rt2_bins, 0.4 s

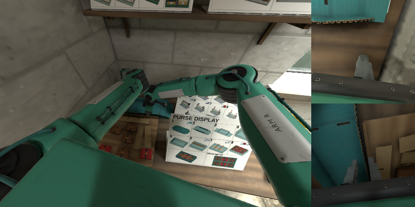R 542 207 927, 5 18 -98, -98 -19 -8, 24. L 722 482 884, -3 21 -98, -14 97 21, 0. Base. Head 17 49. Camera 132 26 1530, 63 19 -75, 29 -96 0

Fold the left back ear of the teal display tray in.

0 127 128 124 137 129 128 199 128 128 128 128 128 128 255 128 128 128 128 128
